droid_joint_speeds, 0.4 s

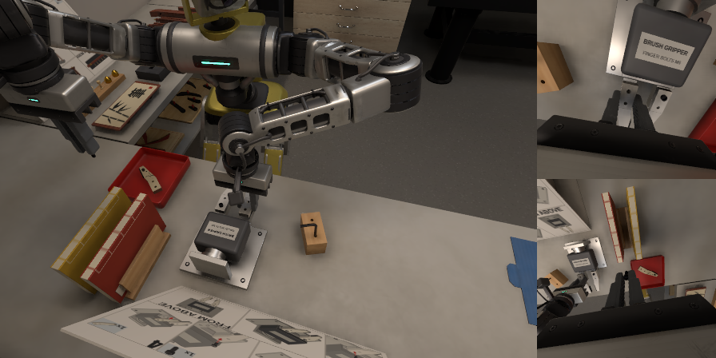R joints 125 19 -96 65 118 -109 -126, 477 -106 303, 0 0 -100, -7 -100 0, 9. L joints 110 38 -107 111 103 -80 -116, 403 130 78, 2 -1 -100, -11 -99 0, 23. Torso joints 256. Base. Camera 774 269 638, -62 -14 -77, -18 98 -4

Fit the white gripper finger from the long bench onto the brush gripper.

[0.00, 0.00, 0.00, 0.00, 0.00, 0.00, 0.00, 1.00, -0.04, -0.01, -0.02, 0.01, -0.05, 0.04, 0.02, 0.89, 0.000, 0.000, 0.000, 0.000]
